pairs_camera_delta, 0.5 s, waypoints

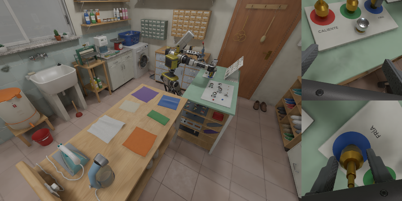R 924 -396 1932, 0 78 62, -51 -54 67, 50. L 867 -598 2104, 33 93 -15, -90 27 -34, 110. Base. Camera 1797, 1 -78 -63

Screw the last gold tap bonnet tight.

R: position x=+0 y=+0 z=+0 rotation rx=+0.0 ry=-0.1 rz=-0.1 grip=-6 | L: position x=+0 y=+0 z=+0 | base forward=+0 left=+0 turn_left=+0.0
